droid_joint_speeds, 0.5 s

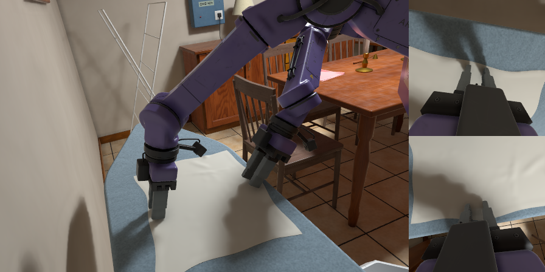R joints 105 -17 65 80 60 51 -125, 456 252 898, 43 41 -81, 68 -73 0, 27. L joints 126 11 -9 73 3 -45 47, 626 410 896, 18 16 -97, 68 -73 0, 28. Torso joints 726. Camera 292 807 1296, 40 -81 -43, -91 -40 -11

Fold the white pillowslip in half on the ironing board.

[0.00, 0.00, 0.00, 0.01, -0.01, 0.00, 0.01, 0.90, -0.01, 0.01, 0.00, -0.01, 0.00, -0.01, 0.00, 0.88, 0.000]
